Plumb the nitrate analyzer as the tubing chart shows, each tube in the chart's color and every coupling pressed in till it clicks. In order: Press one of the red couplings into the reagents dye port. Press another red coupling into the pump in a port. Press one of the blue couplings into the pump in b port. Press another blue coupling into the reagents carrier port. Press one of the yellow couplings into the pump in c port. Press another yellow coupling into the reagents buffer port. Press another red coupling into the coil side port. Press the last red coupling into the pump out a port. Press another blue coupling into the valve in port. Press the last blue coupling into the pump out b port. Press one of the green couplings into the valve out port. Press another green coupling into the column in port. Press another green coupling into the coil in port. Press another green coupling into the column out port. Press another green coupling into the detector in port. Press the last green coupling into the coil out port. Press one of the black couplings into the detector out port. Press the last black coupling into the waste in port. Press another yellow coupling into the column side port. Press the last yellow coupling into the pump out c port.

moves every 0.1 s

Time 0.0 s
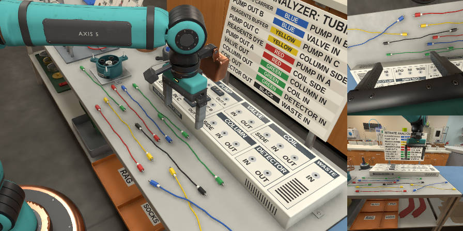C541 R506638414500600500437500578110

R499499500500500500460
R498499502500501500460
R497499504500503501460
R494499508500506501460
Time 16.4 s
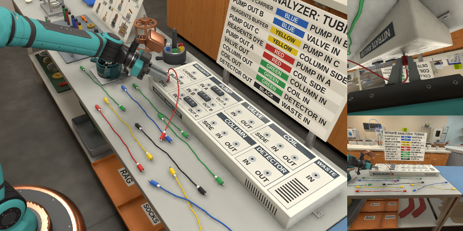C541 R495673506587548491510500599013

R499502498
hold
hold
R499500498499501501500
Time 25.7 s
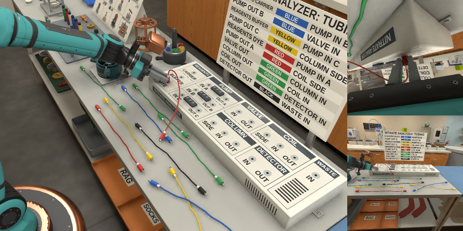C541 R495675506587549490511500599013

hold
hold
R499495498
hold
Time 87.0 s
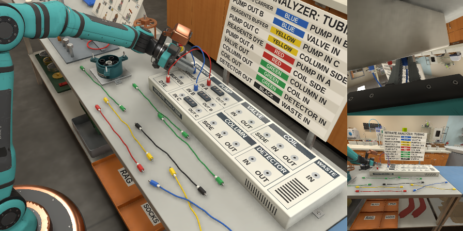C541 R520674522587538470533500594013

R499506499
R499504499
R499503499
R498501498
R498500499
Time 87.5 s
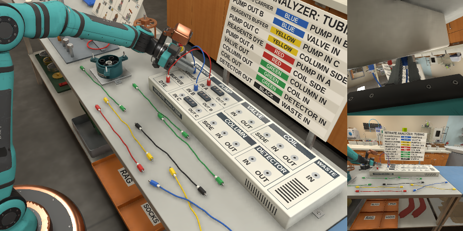C541 R520674522587539470533500594013

hold
hold
R498500499500500501514
R499500499500500501509
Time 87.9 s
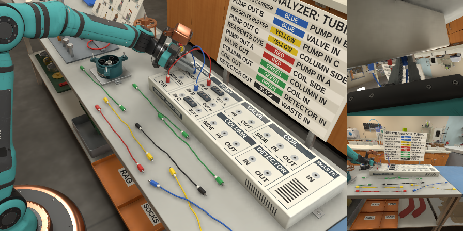C541 R520674522587540470533500595014

hold
hold
hold
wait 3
R497498500
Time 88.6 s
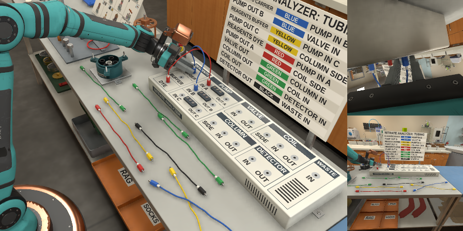C541 R520675522586541470533500595022

R495496501
R493494501
R491492501
R489491502
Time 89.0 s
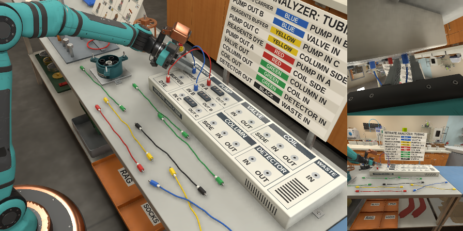C541 R518673522586541470533500595022

R487489503
R488489503
R490490502
R492493502
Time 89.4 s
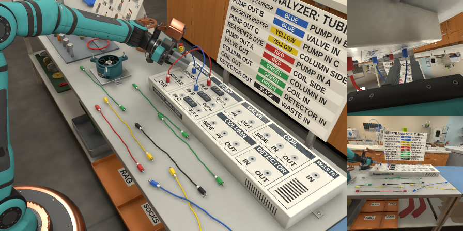C541 R514670524586541470533500595022

R494495501
hold
hold
hold
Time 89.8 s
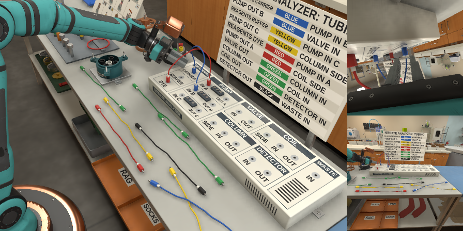C541 R512669524586541470533500595022

R495495500501501501500
R490491501501502502500
R483484502502503504500
R478479502502504506500
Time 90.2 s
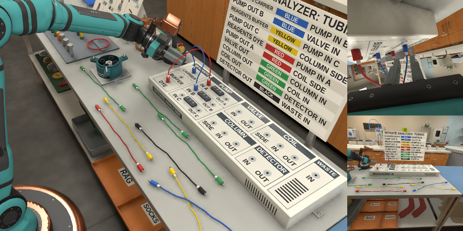C541 R508666525584544468535500594022

R470472501503505508500
R463469499504507511500
R461477491506508514500
R463488482507509515500
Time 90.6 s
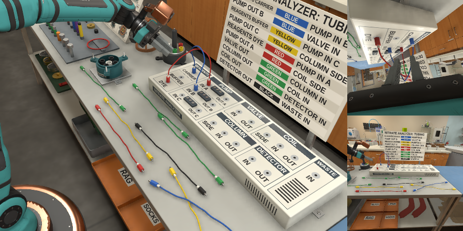C541 R495657524574557465543500590022

R466497477508509516500
R468499476509509517500
R468500475510508517500
R467500473510507517500
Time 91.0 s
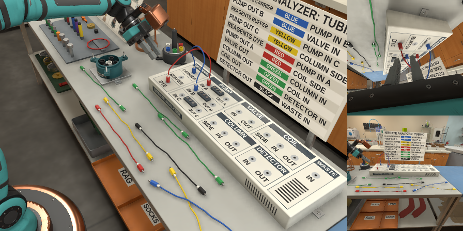C541 R483656515557574465552500585022

R468501473510507517500
R470500475510507517500
R472500477511507517500
R473499477511506516500
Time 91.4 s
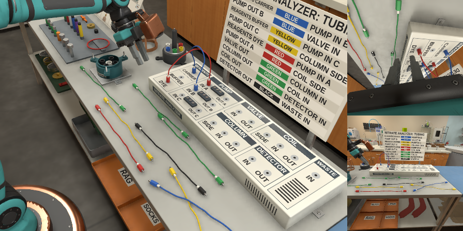C541 R473657507537589472559500581022

R473499478512506516500
R473500480512506515500
R472502483512507515500
R471504484512508514500
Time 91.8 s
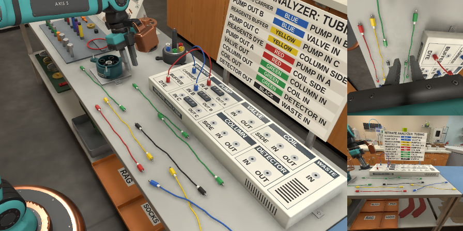C541 R463657500518597484565500576022

R470505485513509514500
R470506486513509513500
R471507487513510512500
R473510489513510512500
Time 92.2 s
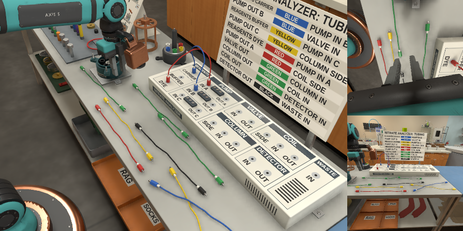C541 R452660495501600500574499567022

R474512492514510512500
R475513495514510511500
R475516498514509511500
R477520500514508511500
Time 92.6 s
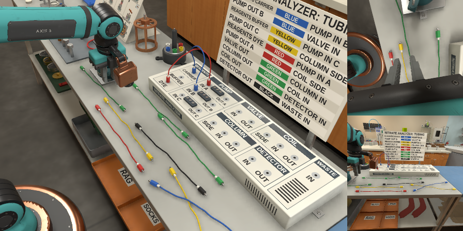C541 R443666493488598518582499558022

R482524502515506511500
R487528503514505511500
R491530504512503509500
R494530504509501506500
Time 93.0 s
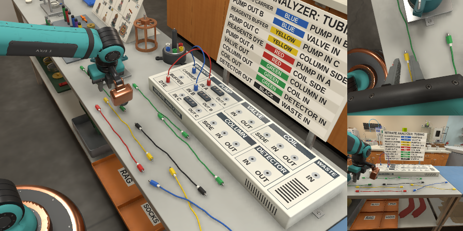C541 R439676495477591535585501553022

R496525502506500504500
R498518501504500502500
R499509500
R499503499501500500500
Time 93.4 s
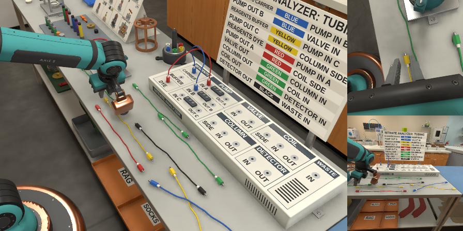C541 R439683495475588539585501553022

hold
hold
hold
R499500500500500500497
R499502501
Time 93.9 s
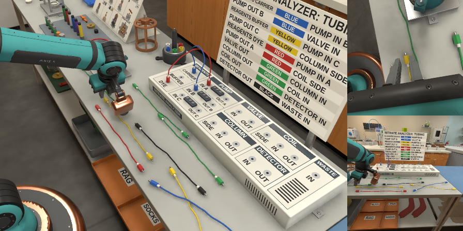C541 R438683495475588539585501553019

R499504501
R499506501
R499507500
R500509500
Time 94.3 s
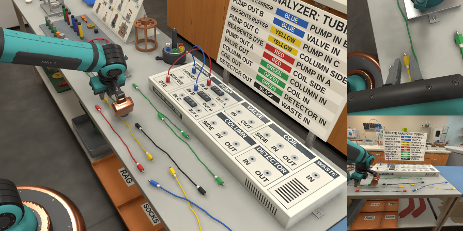C541 R438686496475588539585501553019

R500510500
R500511501
R500509500
R500507500
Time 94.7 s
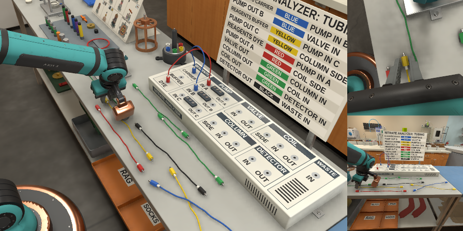C541 R439690496474588539585501553019

R499504499
R499503499
hold
hold
R499502499500499500481
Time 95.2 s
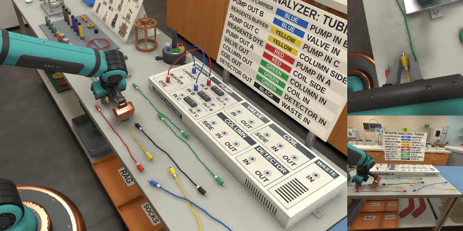C541 R439690496475588540585500553019

hold
hold
hold
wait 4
R499498499498500499500
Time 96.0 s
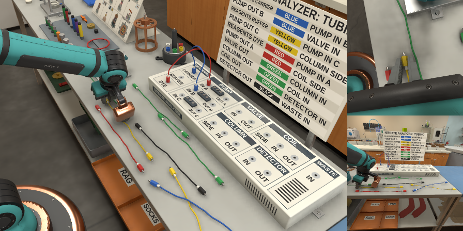C541 R439690496474588540584501554013

R499493499497499498500
R501484498495499497500
R503476498494498496500
R505471497491496494500
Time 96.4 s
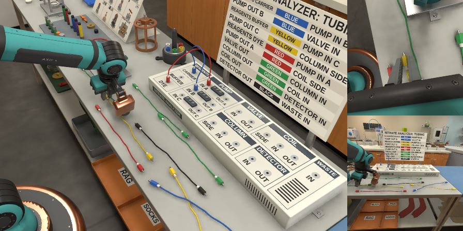C541 R439685495477592533583501555013

R506470497489494492500
R508473495487493490500
R511477493487492489500
R514480491487491489500
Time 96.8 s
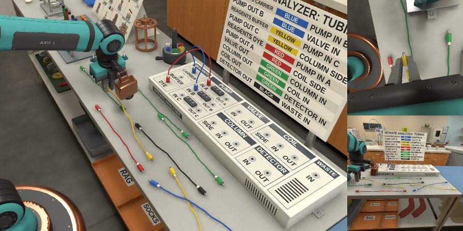C541 R443676493487598516578500563013

R516483490487491489500
R517485490488491488500
R519487490488490488500
R521488491488490488500
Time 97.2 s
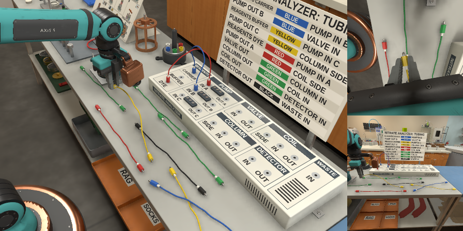C541 R449670490500600500570500572013

R524489492488490488500
R526490492489490488500
R526491491489489487500
R527491491490489487500
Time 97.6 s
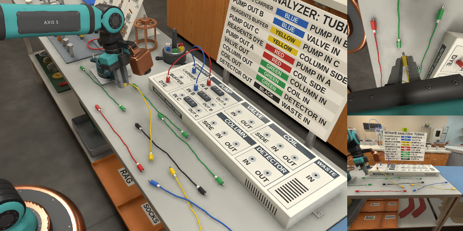C541 R459667487516598487559501580013

R527491491490490486500
R528492492491490485500
R528493492492491485500
R530494494493491484500
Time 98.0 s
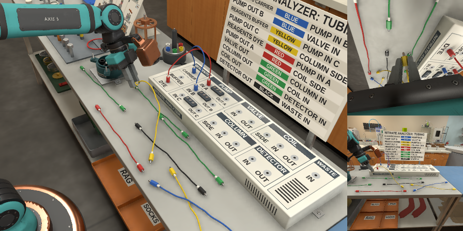C541 R469665484535591479549501587013

R532494496493491484500
R535495498493490484500
R536496499493490484500
R537496499494490484500
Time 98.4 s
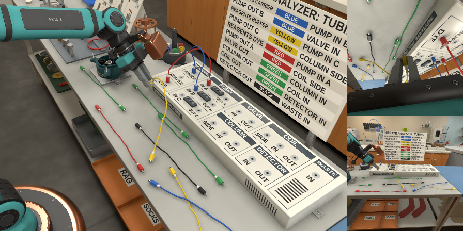C541 R482664484555581477538500592013

R537495500494490483500
R537494500495490483500
R536495501495489484500
R534496502496489484500
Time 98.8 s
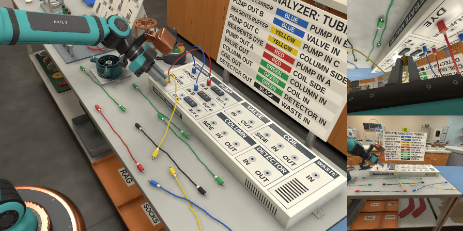C541 R496662484572566480526501597013

R532498503497488485500
R527501504498488485500
R522505504498487486500
R515512504499489489500
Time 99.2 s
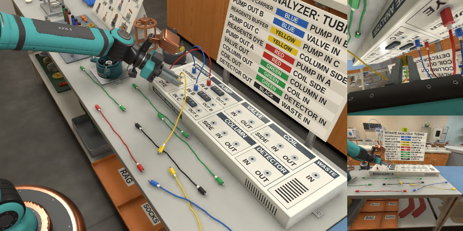C541 R506663486585552490511501599013

R510518503500492492500
R504518501
R501515500500498498500
R499508500
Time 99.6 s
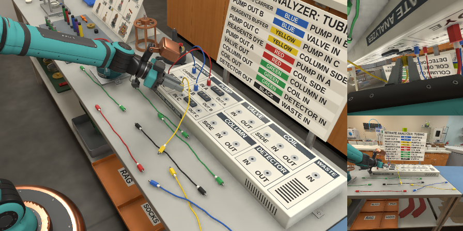C541 R508670486588547495506500600013

R499503500
hold
hold
hold
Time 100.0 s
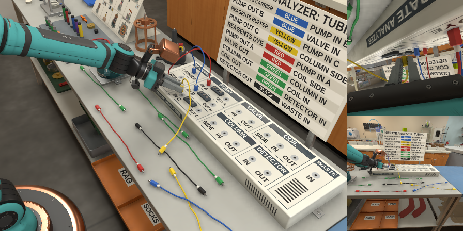C541 R507670486588547495506501600013

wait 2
R500499499
R501501498
R501504498
R500507499
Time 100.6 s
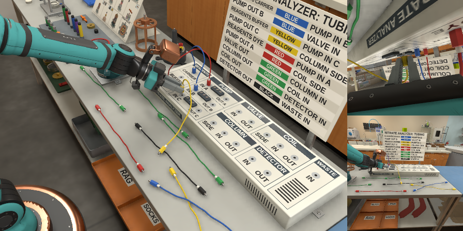C541 R508671486588547495506500600013

R499506500
R499505500
R499504499
R500504499
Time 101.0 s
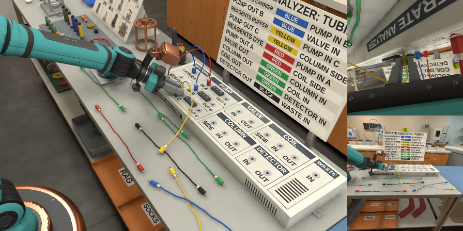C541 R508673486588547495506500600013

R500504499
R500505499
R500507499
R500508499
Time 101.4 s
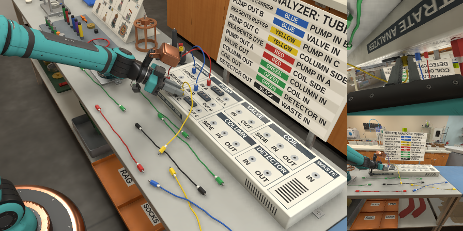C541 R508674486589546495506500600013

R500508498
R500506498
R500507498
hold
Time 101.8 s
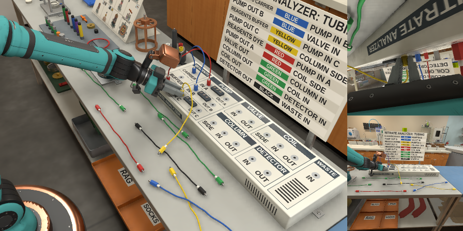C541 R508675486589545495505500600013

hold
R500505498
R501503498
R501501498
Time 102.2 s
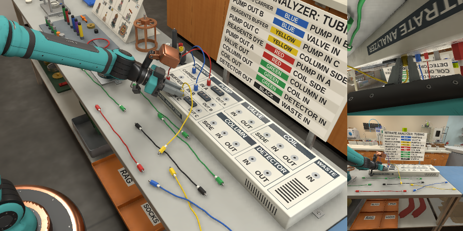C541 R508675486589546495505500600013

R501500498
R501499498
hold
R501498498
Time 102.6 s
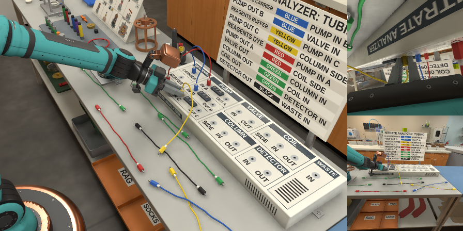C541 R508675486588547495505500600013

hold
hold
R501498498500500500514
R501499498500500500504
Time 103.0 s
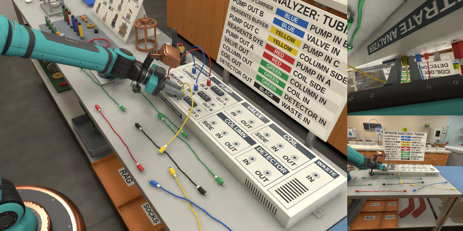C541 R508675486588547495505500600026

hold
hold
hold
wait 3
R495497500
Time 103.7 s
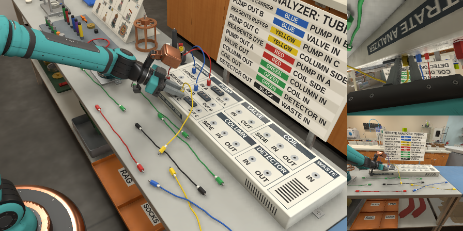C541 R508675486588547495505500600017

R489494500500500499506
R479489500
R472485498500500500500
R467482492500497505500
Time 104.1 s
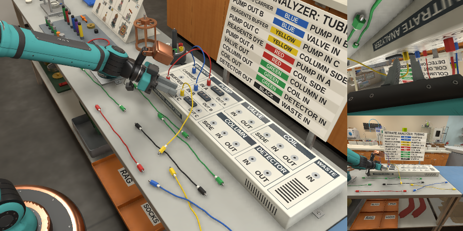C541 R501671486588547495505500600023

R465482485500494509500
R468484481500491513500
R472488480500490515500
R476492481499489516500
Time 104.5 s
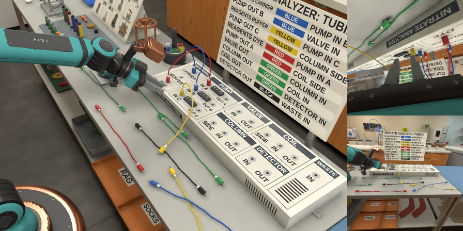C541 R490666479579561504494501600023

R477495481498488516500
R478496481497488516500
R479498480497488516500
R480500479497487516500
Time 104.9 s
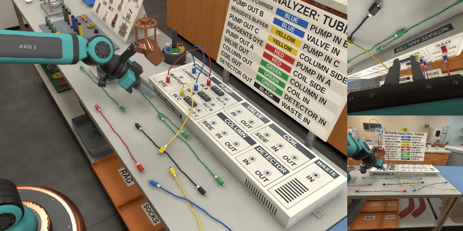C541 R482665472564575512479502598023

R482501478496487516500
R485502478495487515500
R488505477495487515500
R490507476495486514500
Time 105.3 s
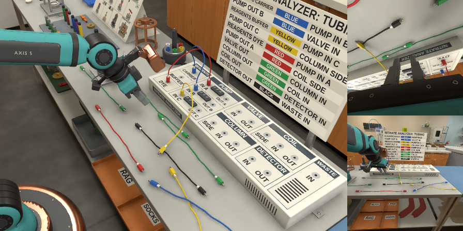C541 R477667463546587517463501593023

R493507476494486514500
R495508477494486513500
R498509479494487512500
R499509481494489511500
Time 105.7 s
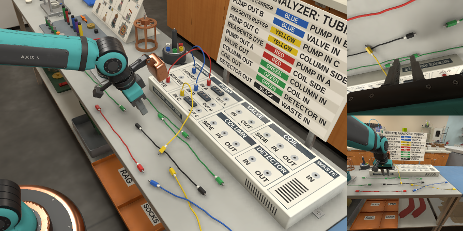C541 R476670455529594517447501585023

R501508485494491509500
R501506489496493506500
R501504491497495504500
hold
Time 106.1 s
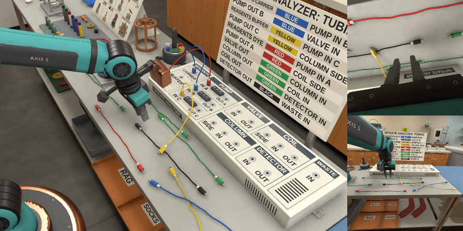C541 R476672451520597515440500580023

hold
hold
R499499500
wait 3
R501499498499499501504
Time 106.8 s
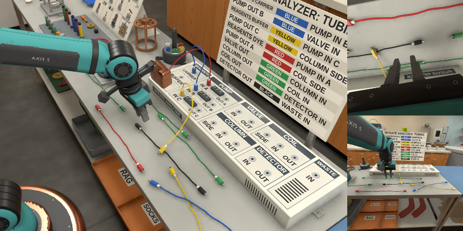C541 R477672451520597514440501580024

R503500496498499502500
R506501493497498504497
R509501490496497505500
R512501486494496507500
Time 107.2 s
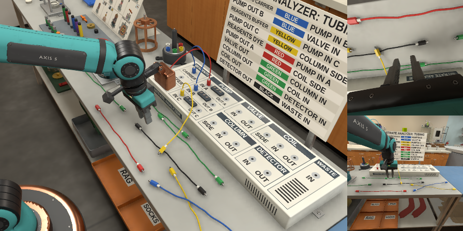C541 R479673448514598511437501578024

R514501484492496508500
R516501481491495510500
R516503479491495510500
R518506477492495509500
